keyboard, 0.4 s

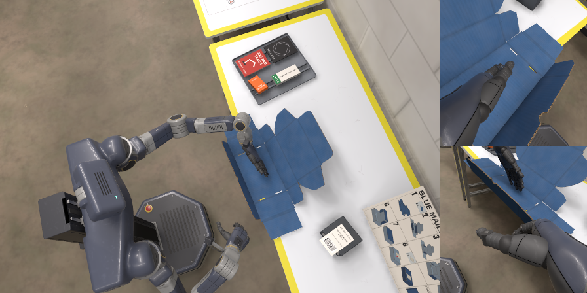R -109 1471 128, -30 94 17, 65 6 76, 22, tips 86 43 99, 23 84 127, 3 77 133, -14 72 126, -39 70 110. L -47 1494 404, -48 63 -61, -87 -43 24, 29, tips 56 -104 74, 27 -143 97, 4 -154 102, -16 -145 97, -40 -123 85. Base. Camera 2353, -10 94 33, 99 10 0

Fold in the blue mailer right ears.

R> d44 f26 w40 i15 e19 j8 x15 thumb -1 -1 1 index -1 -14 -1 middle 0 -13 -5 ring 1 -10 -3 little 3 -8 -1
